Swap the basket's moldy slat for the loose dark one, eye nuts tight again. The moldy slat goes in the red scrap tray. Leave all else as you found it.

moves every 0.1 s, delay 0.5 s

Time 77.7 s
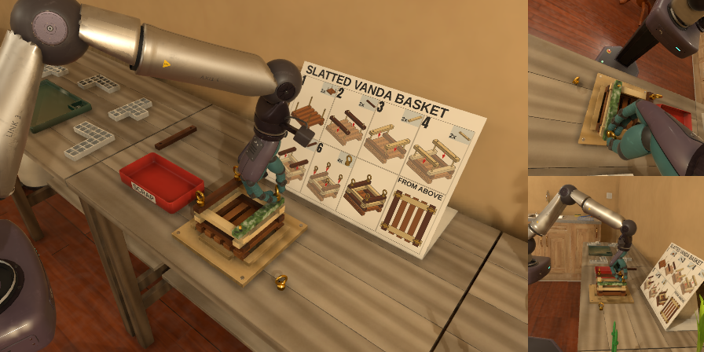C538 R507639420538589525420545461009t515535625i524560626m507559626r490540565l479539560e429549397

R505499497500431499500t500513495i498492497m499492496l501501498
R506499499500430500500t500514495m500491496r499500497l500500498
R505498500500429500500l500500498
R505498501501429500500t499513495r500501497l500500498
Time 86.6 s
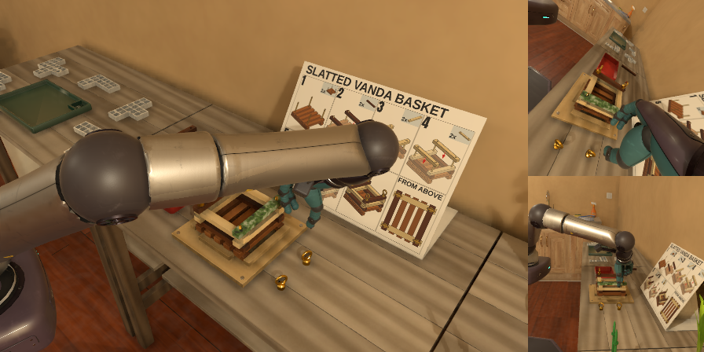C538 R517633400499600502437497578037t515520625i524573625m506573625r490540566l479539560e459568342

R495537501
R498532500
R499520500
R499509500
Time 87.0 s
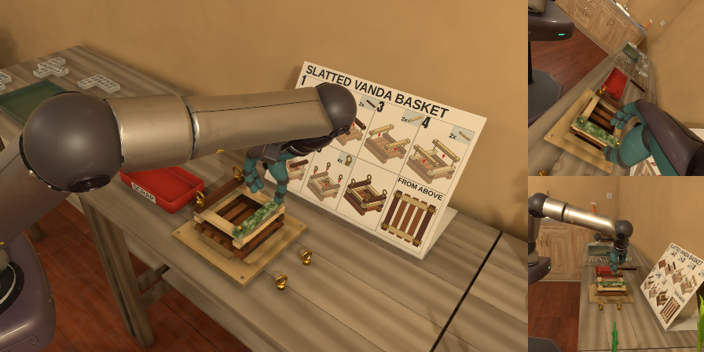C538 R501630408501600500425500566037t515520625i524573625m506573625r490540566l479539560e454560344

hold
hold
hold
hold
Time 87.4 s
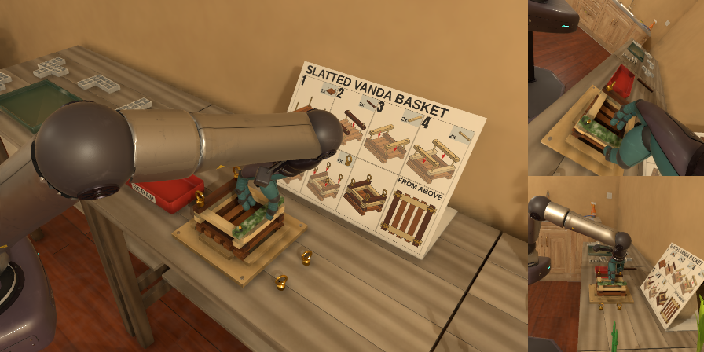C538 R498643409500600499424500565037t515520625i524573625m506573625r490540566l479539560e456563344

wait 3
Rt500506500i500495500m500495500
hold
Rt500506500i500495500m500495500
Rt500505500i500495500m500495500
Rt500505500i500495500m500495500
Rt500505500i500495500m500495500
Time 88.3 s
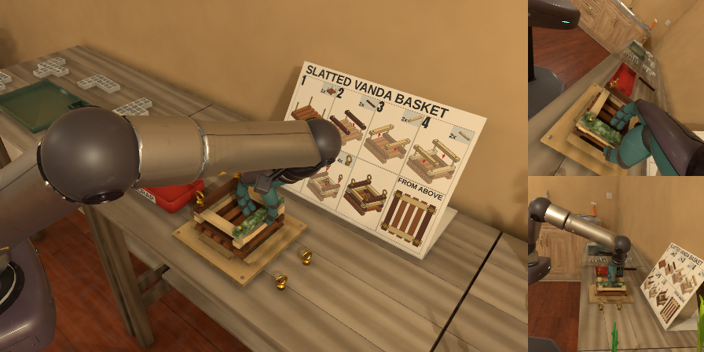C538 R498645409500600500424500565037t515520625i524573625m506573625r490540566l479539560e457564344

Rt500505500i500494500m500495500
Rt500505500i500494500m500495500
Rt500504499i500498499m500499499
R499497499t501511496i499496498m500497498r500501498l500500498
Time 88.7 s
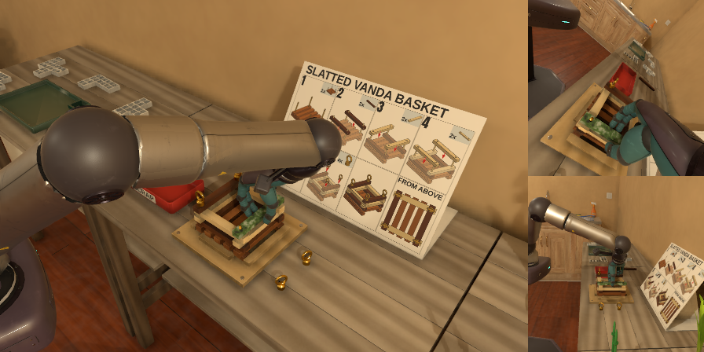C538 R498645409500600500424500565024t515527625i524566626m506566625r490540566l479539560e457564344

R499495499t501517494i498493497m500494497r500500497l501500497
R499490500t501517494i498492497m500492497r500500497
R499487500i499490497m499491497r500500497l501501497
R499483500r500500497
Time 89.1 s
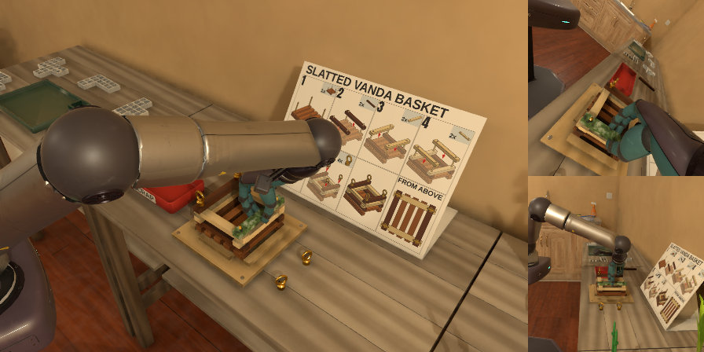C538 R498645409500600500424500565015t515531625i524561626m506561626r490540566l479539560e457564344

R499478500i499491497r500500497l500500498
R499468500500499500500t502517494m500492496r500500497l500500498
R494462504500497500500
R481465514500488500500r499501498l500501498
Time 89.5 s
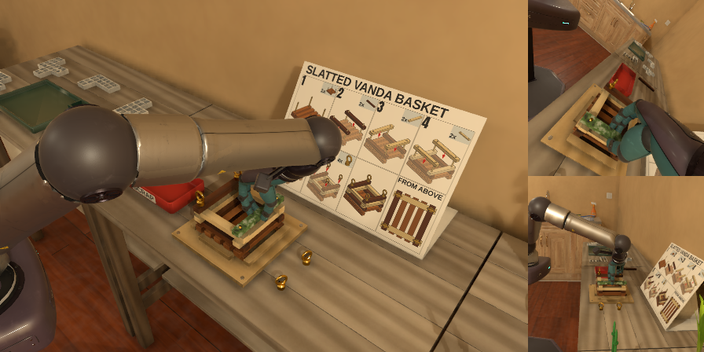C538 R498644409500600499424500565013t515533624i523561625m507562625r490540563l479539557e456563344

R466474526500477500500
R453485536500468500500
R446493542500464500500r500501499l500501499
R442498544500462500500
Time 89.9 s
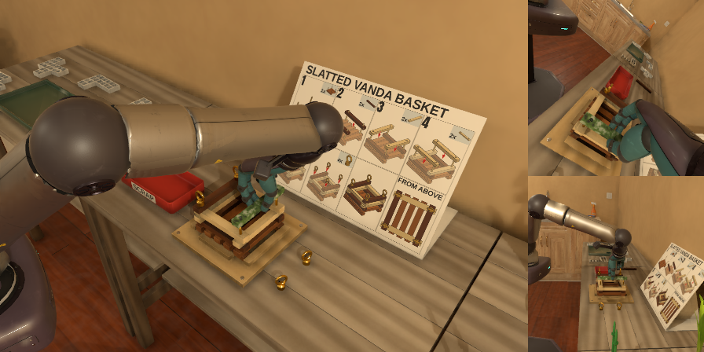C538 R498637409500600500424500565013t515533624i524561625m506561625r491540559l479540554e454561344

R441500544500461500500
R442500544500461500500r500501499
R442501544500461500500e504510546
R443506544500461500500
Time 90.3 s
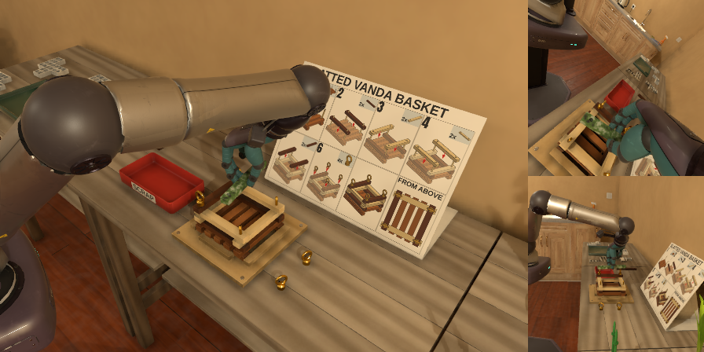C538 R489627417500600500411500546013t515533624i524561625m506561625r490541558l479541552e452557349

R444513543500460501500
R446523541500460501500
R450531538500461500500
R456536533500465500500
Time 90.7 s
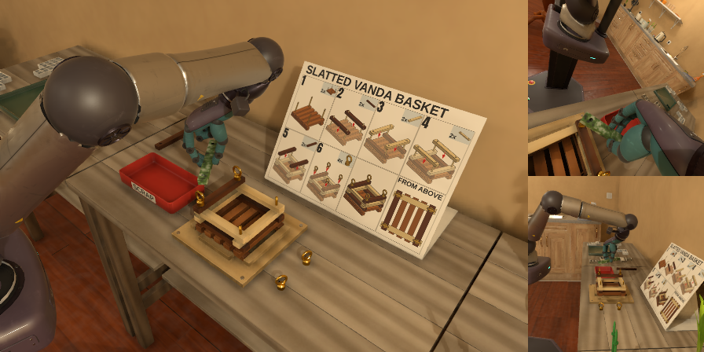C538 R470627432501600500400501502013t515533624i524561625m506561625r490542557l478541551e453557362

R464537527500471500500
R477534517500481500500
R488529508
R496518501
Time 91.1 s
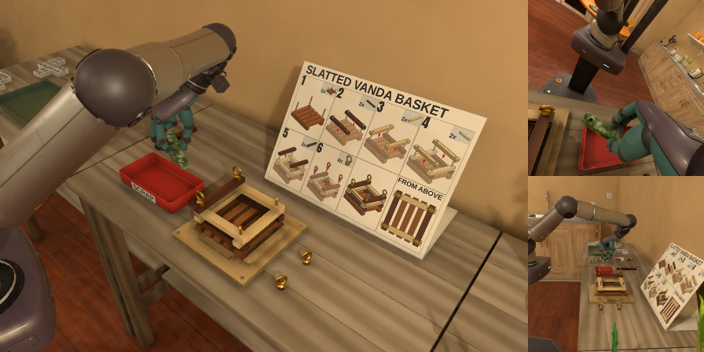C538 R451631448500600500410500456013t515533624i524561625m506561625r490542556l478541551e454562380

R499508499501499500500
hold
hold
hold
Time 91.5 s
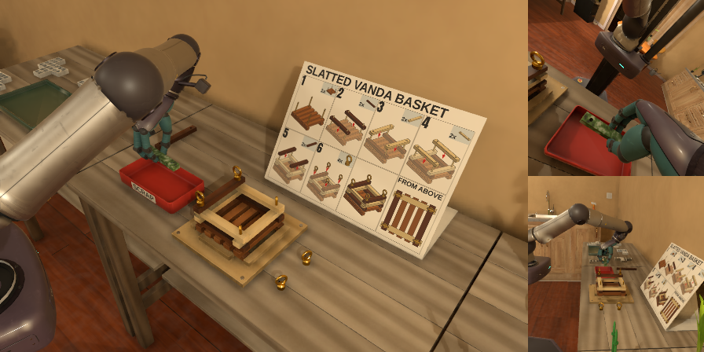C538 R438643458500600500431500427013t515533624i524561625m506561625r490542556l478541551e452570396

hold
hold
hold
hold
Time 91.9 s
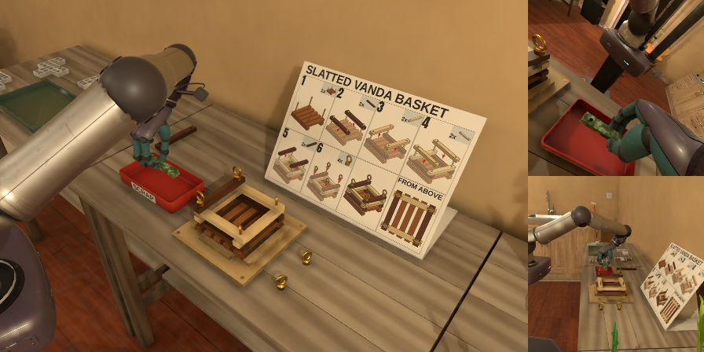C538 R437648459500600500434500425013t515533624i524561625m506561625r490542556l478541551e452572398

R503509498
R506519497
R506529497499500500500
R504533498
R501530499
R500525499
R500515499
hold
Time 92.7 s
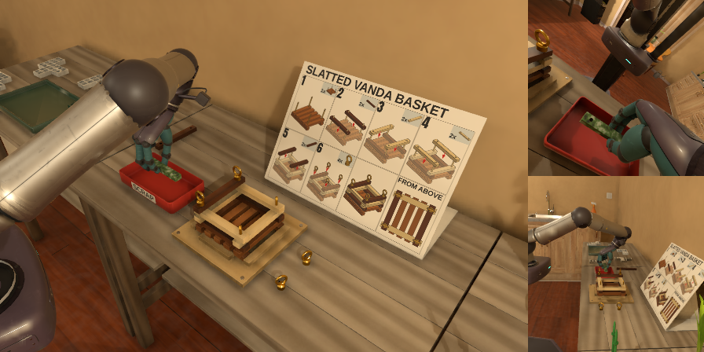C538 R438651459500600500434500425013t515533624i524561625m506561625r490542556l478541551e453574398

hold
hold
Rt502513497i498493498m500494498
Rt501504499i499498499m500498499
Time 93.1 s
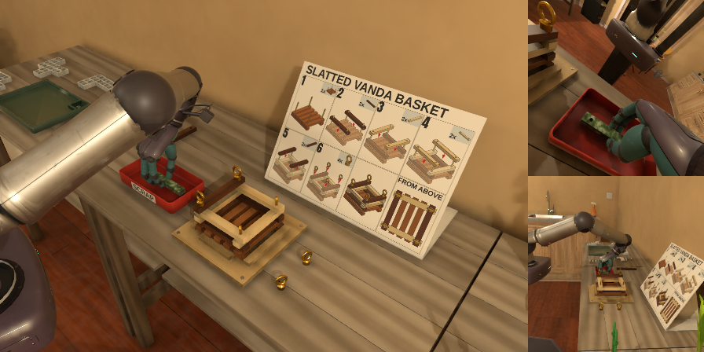C538 R439661459500600499434499425013t515533624i524561625m506561625r490542556l478541551e455579400

Rt500499500i500501500m500501500
Rt500497500i501503500m500503500
Rt500496500i501505500m500505500
Rt500495500i500505500m500505500r500500503l500499502
Rm500503500r500499504l500498505
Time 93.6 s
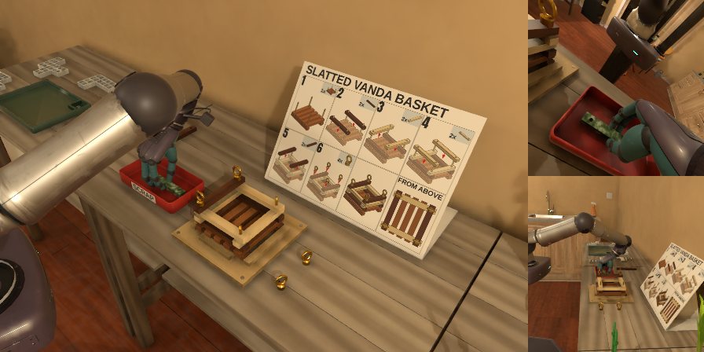C538 R439663459500600499434500425013t515533624i524561625m506561625r490542556l478541551e455580401

Rr500498507l500499504
R499497499
R499482499r500499505l501500502
R499466502501503500500r500500502
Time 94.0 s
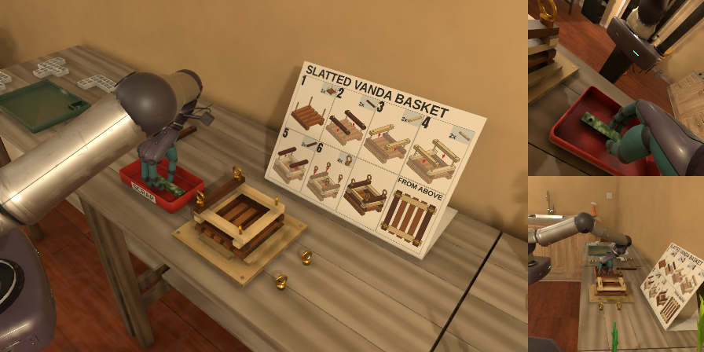C538 R439663459500600499434500425020t516530624i524564625m507564625r490542556l478541551e455580400

R499459516501515500500r500500502l500500502
R499463532500529500500l500500502
R498475550500542500500
R497486559500550500500
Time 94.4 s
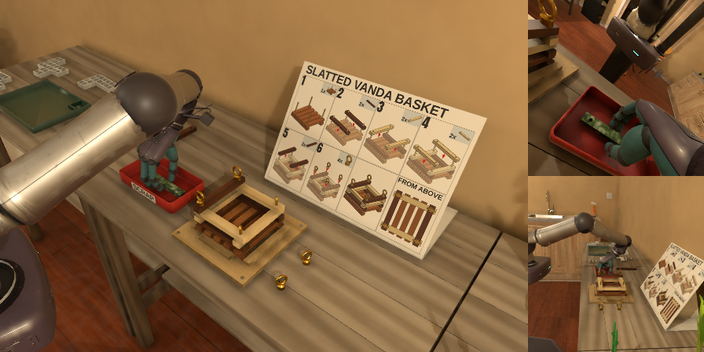C538 R439663459500600499434500425026t515526624i524568625m507567625r490540563l478540556e455580400

R497492564501554500500l500499501e496514516
R497494566501556500500
R497494567501557501500
R497494567502557500500
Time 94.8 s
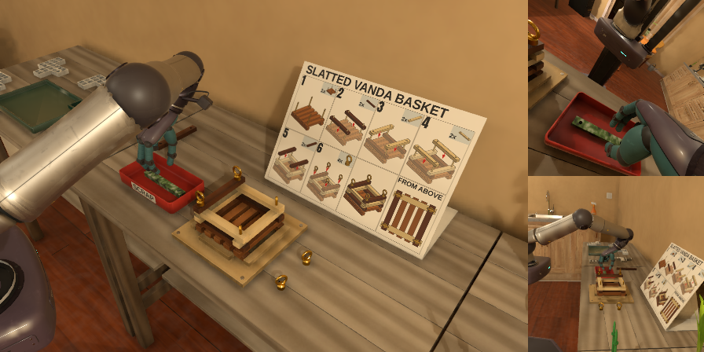C538 R439651464500600500423500436027t515526624i524568625m507567625r490540566l478540558e453576400

R497497564502554500500
R497501558502549500500
R498510541502535500500
R499517523502521500500
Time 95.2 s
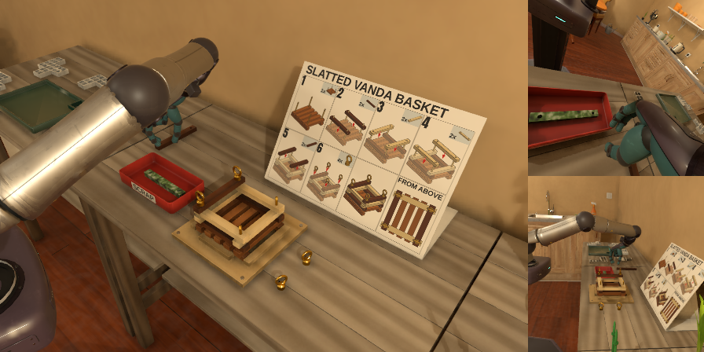C538 R438648485501600499400501491027t515526624i524568625m507567625r490540566l478539560e451579406

R500515508
R500509501
hold
hold
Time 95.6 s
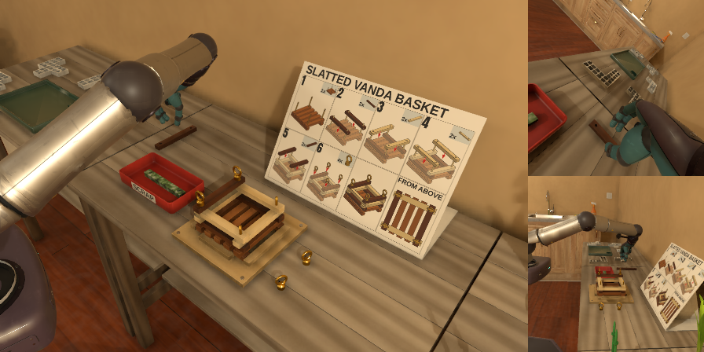C538 R437647507500600499415501552027t515526624i524568625m507567625r490540566l478539560e447579411

hold
R500499499
hold
hold
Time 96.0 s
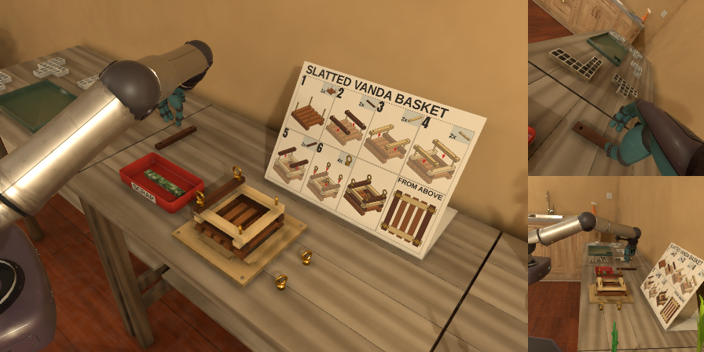C538 R437651513500600500426500567027t515526624i524568625m507567625r490540566l478539560e446580412

hold
R500512498500499500500t500496500i500504500m500504500
R501524498499498500500
R501533498
R500531498
R500521498
hold
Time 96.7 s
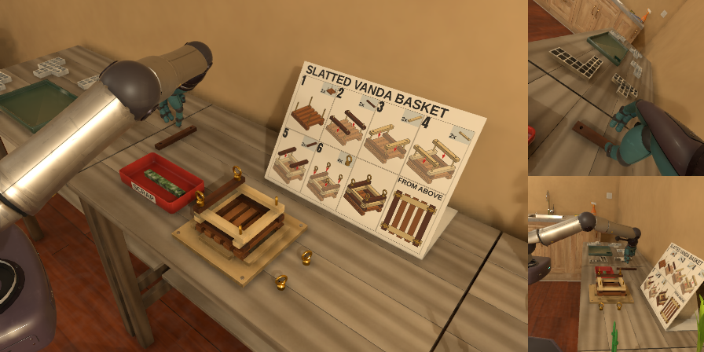C538 R437652513500600501426500567027t515526624i524568625m507567625r490540566l478539560e446580412

hold
hold
hold
Rt500506500i500495500m500495500
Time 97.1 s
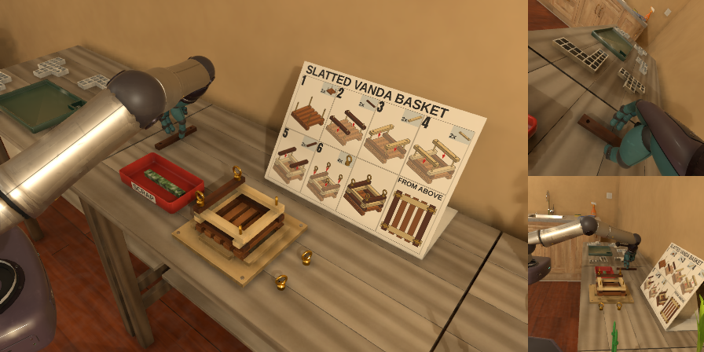C538 R437662513500600500424500566034t515522625i524571625m507571625r490540566l478539560e447585414

hold
Rt500506500i500494500m500495500
Rt500505500i500494500m500495500
Rt500505500i500494500m500495500
Rt500504500i500494500m500495500
Rt500505500i500494500m500495500
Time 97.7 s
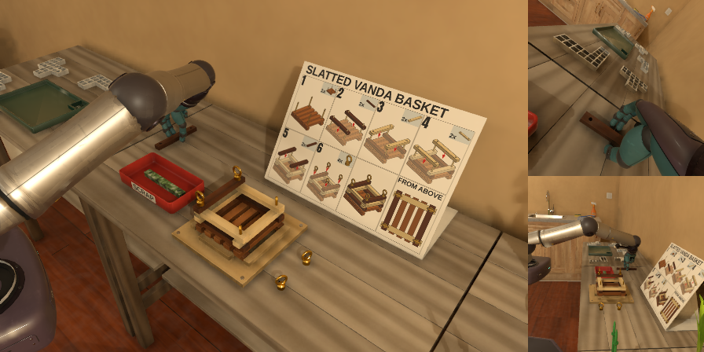C538 R438664513500600500425500566034t515522625i524571625m507571625r490540566l478539560e447586414

Rt500502499i499498499m500499499
Rt500509497i499496498m499497498r500500499l501500499
Rt501516495i498493497m499495497r500500497l501500497
Rt502519494i498491497m499493497
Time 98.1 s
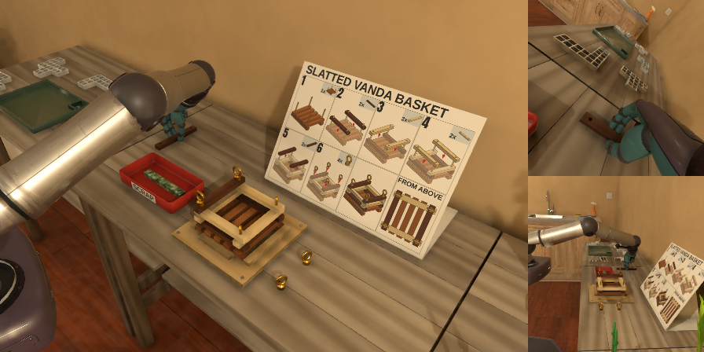C538 R438664513500600500425500566017t515531625i524562626m507563625r490540566l478539560e447586414

Rt502517494r500500497l501500497
R499497498m500492497r500500497l501501497
R499494499r500500497
R500484498r500500497l500500498
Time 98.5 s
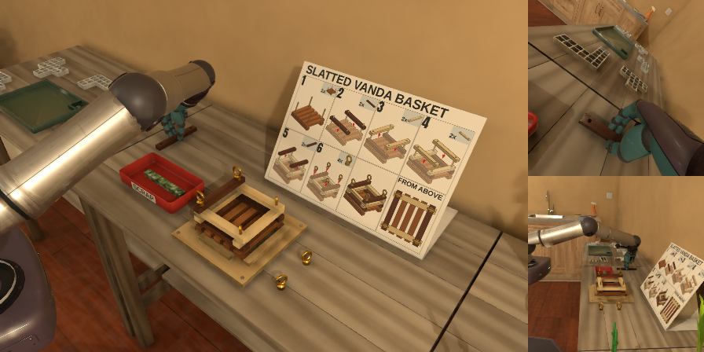C538 R438664513500600500425500566015t515531625i524561626m506561625r490540566l478539560e447586414

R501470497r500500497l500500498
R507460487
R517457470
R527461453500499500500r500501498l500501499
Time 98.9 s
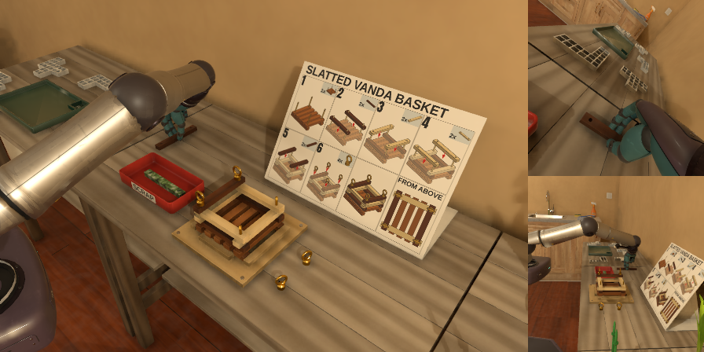C538 R438664513500600500425500566013t515533624i523561625m506561625r490540562l479539556e447586414

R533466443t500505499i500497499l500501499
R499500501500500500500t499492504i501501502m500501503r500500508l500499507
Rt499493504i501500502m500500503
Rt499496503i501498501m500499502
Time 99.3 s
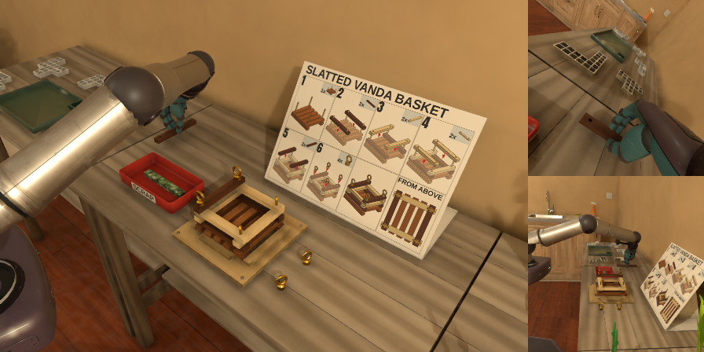C538 R438656512500600500425500566012t515534624i523560625m506560625r491540559l479540553e447582412

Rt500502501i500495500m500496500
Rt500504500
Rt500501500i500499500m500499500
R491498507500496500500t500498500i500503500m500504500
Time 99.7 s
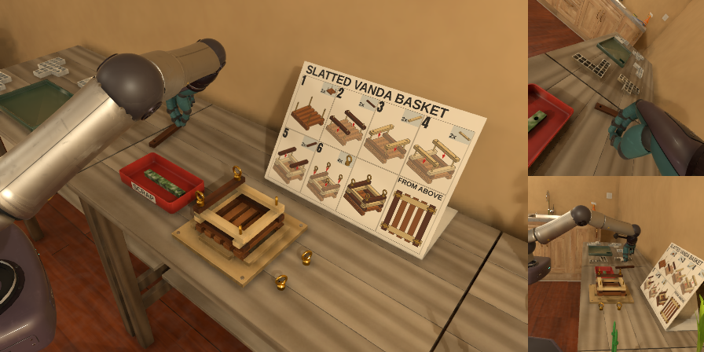C538 R447645498500600501425500566000t516543621i523555624m506554623r491540559l479540554e451572400

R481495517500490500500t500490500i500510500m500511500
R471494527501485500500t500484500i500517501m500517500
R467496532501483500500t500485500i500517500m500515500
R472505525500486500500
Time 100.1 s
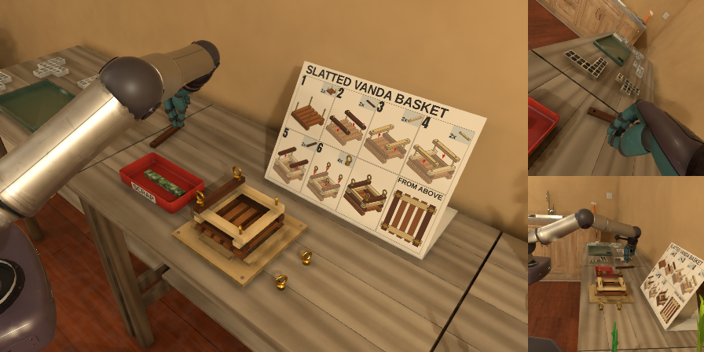C538 R442649506500600500424500566000t515540624i524552626m506552625r491540566l479539559e449576406

R483513515500491500500i500504499
R493514505
R499509500t500499500
hold
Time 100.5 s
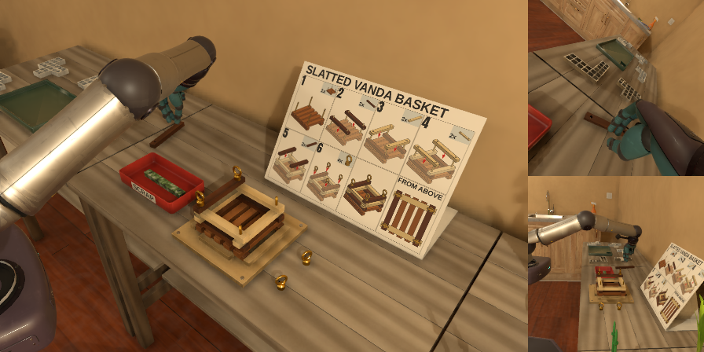C538 R437648510500600500419500558015t515532624i524561626m506562625r491540566l479539559e446579412

hold
hold
hold
hold
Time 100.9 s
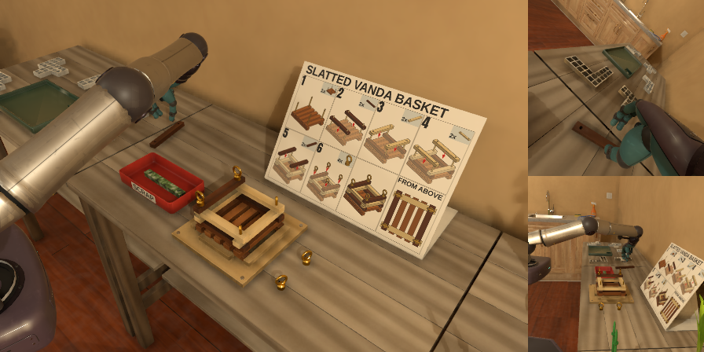C538 R430651518500600500412500547033t515523624i524571625m506571625r491540566l479539559e440587422

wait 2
R499511498
R499523498500499500500
R500532497
R500530498
R500520498
hold
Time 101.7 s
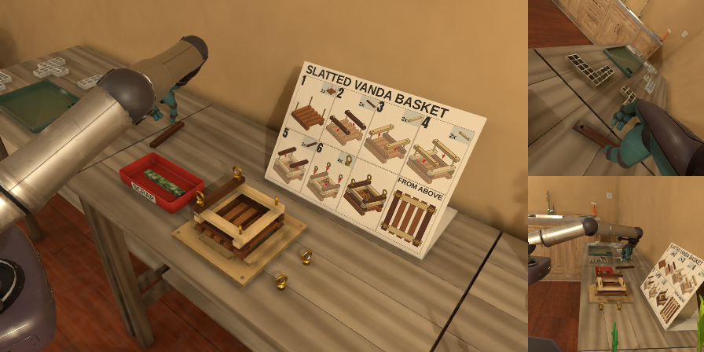C538 R430652518500600500412500547034t515522624i524571625m506571625r491540566l479539559e440587422

hold
hold
R499499499
hold
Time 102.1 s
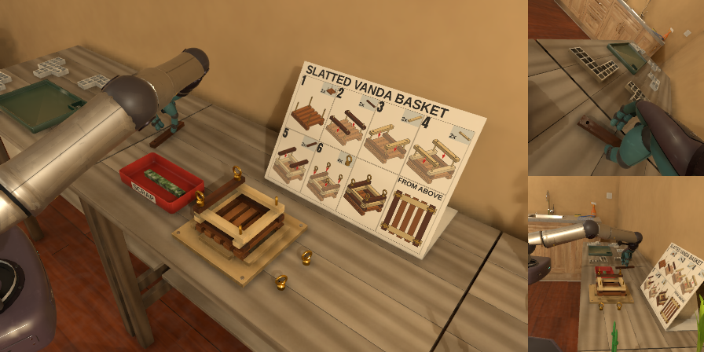C538 R430661517500600500411500546034t515522624i524571625m506571625r491540566l479539559e441592422

hold
Rt500505500i500496500m500495500
hold
Rt500505500i500496500m500495500
Rt500504500i500496500m500495500
Rt500504500i500496500m500495500
Rt500504500i500496500m500495500
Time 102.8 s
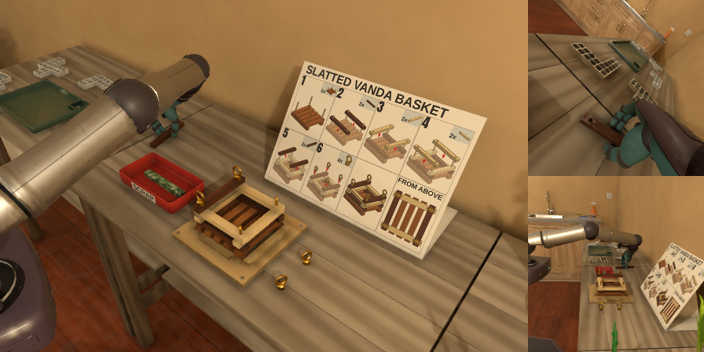C538 R430664517500600500411500546034t515522624i524571625m506571625r491540566l479539559e441593423

Rt500504500i500496500m500495500
Rt500499500i500496500m501500500
Rt500499500i500495500m500501500
R500496499t500502499i500500499m500498499
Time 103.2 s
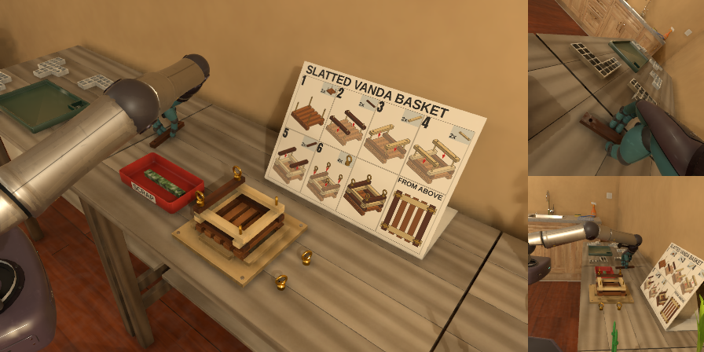C538 R430664517500600500411500546022t515528624i524566625m506565625r491540566l479539559e441593423

R500490498t501510497i499498499m500495498r500500499l500500499
R500477497t501517495i499496498m500492497r500500497l500500497
R503465494t502519495i499492498m499491497l501500497
R512460480500501500500t501517495m499491496r500500497
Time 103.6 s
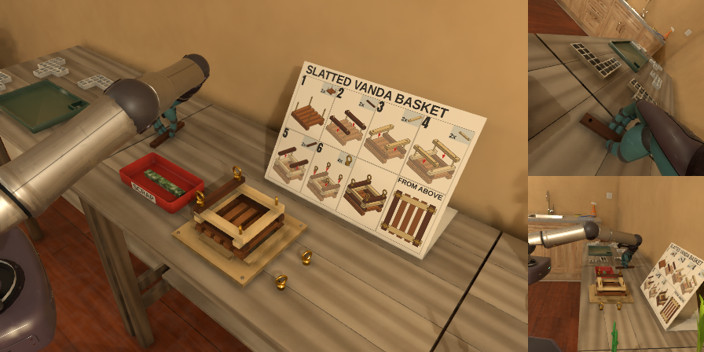C538 R430664517500600500411500546016t515530625i524561625m506561626r491540566l479539559e441593423

R523462464500502500500r500500497l501501498
R532467450500503500500l500500498
R535471444500503501500r499500497l500500498
R536474442500503501500l500500498e524471446
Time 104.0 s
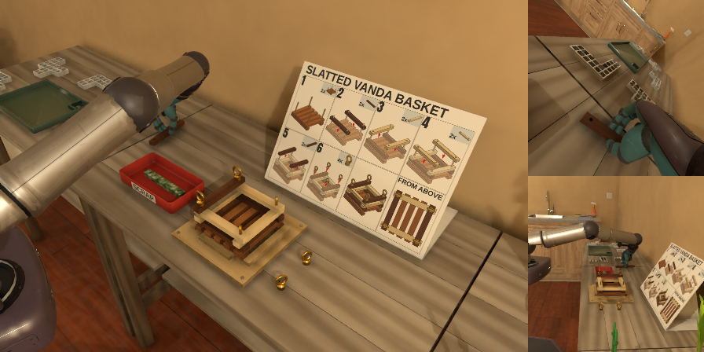C538 R430661517500600500411500546014t515532624i524561625m507560625r491540565l479539558e441591422

R537475441500503501500r500501497l500501498
R537475441499503500500
R537475441499504500500
R537476440499504500500r500501499l500501499
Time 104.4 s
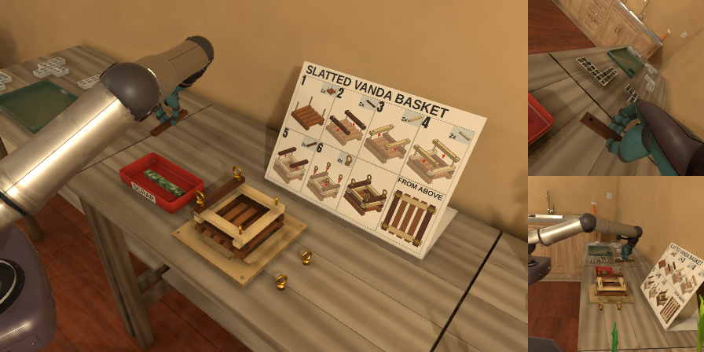C538 R435650510500600500412500548013t515533624i524561625m506560625r491540561l479540555e446580412

R538477440500504500500
R538480439500503500500
R538483439500503500500i498492497r499501499l500501499
R539487439499503500500
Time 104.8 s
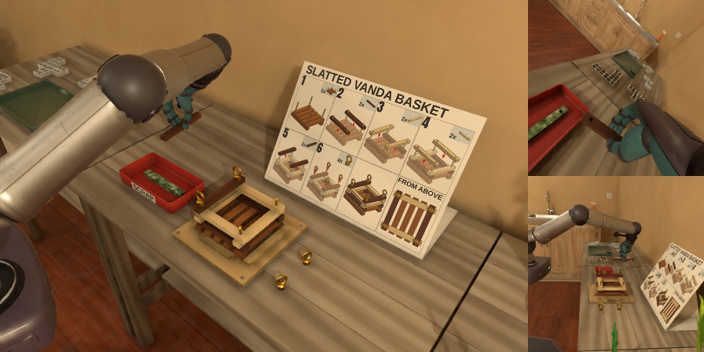C538 R449640488500600501414499551013t515533624i524561625m506560625r490541558l479540553e453569393

R539490439499504501500
R539494438499504501500
R539496437
R539498437500503500500
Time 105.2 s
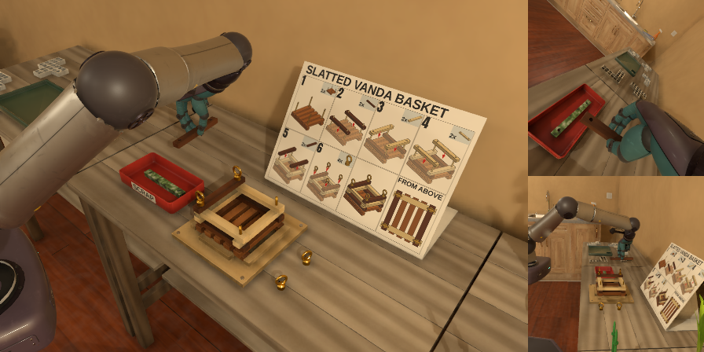C538 R462632467500600501417500555013t515533624i524561625m506560625r490541557l478541552e454561375

R539499438500503500500
R539500438499504500500
R538501440499504500500
R532508449
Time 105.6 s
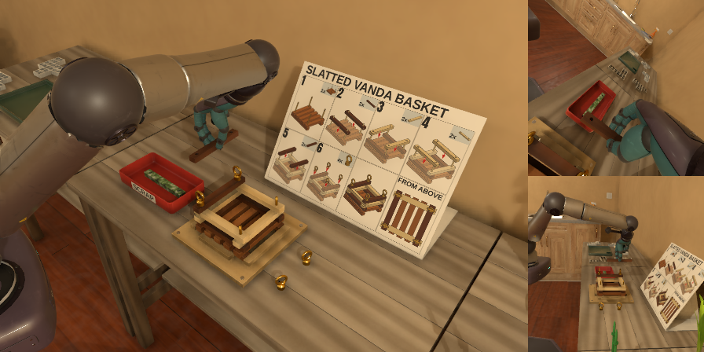C538 R473629449500600501419499558013t515533624i523561625m506560625r490542556l478542551e454558360

R524517460500502500500
R514524476
R506526488
R501519496
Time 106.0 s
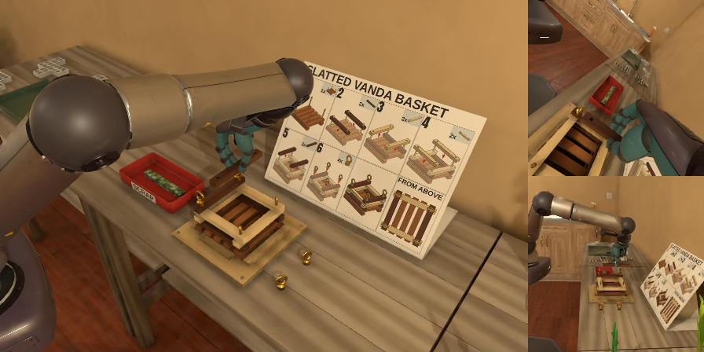C538 R487628428499600501421499561013t515533624i523561625m506560625r490542556l478542551e453558349

hold
hold
hold
hold
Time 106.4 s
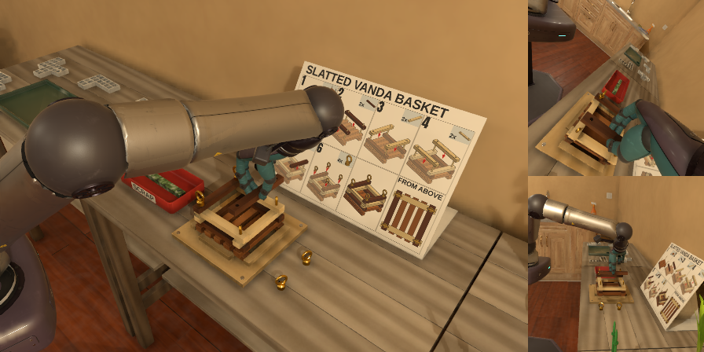C538 R498633410499600501423499564013t515533624i523561625m506560625r490542556l478542551e455562342

hold
hold
Rt500516494r500501500
hold
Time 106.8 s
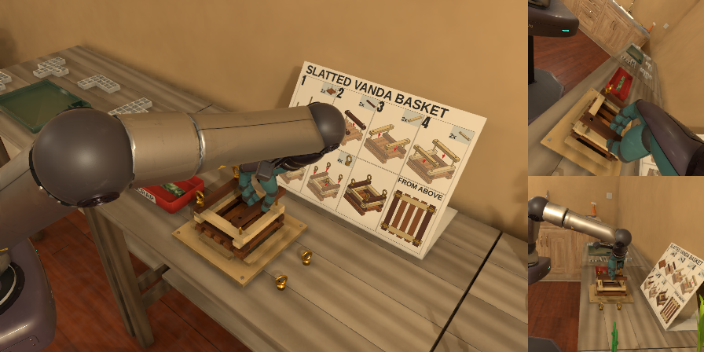C538 R499638409499600500423499564013t515533624i523561625m506560625r490542556l478542551e456563342

hold
hold
R499499500
R499499501
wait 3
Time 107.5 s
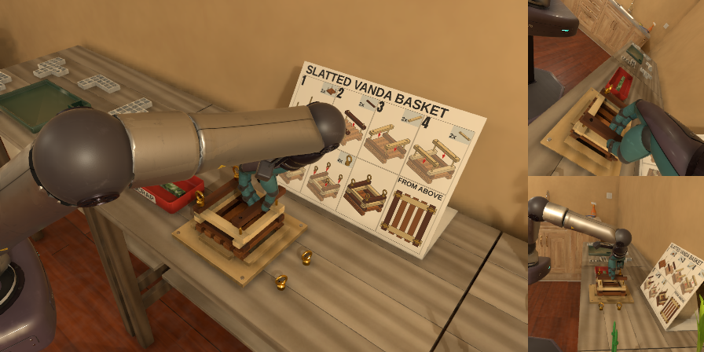C538 R499638409499600500423499564013t515532624i523560625m506560625r490543556l478542551e456563342

R498500500
R498501500
R498501500
R498502500
R498504500500499500500
R498505499e503505498
R499506499
R499506499
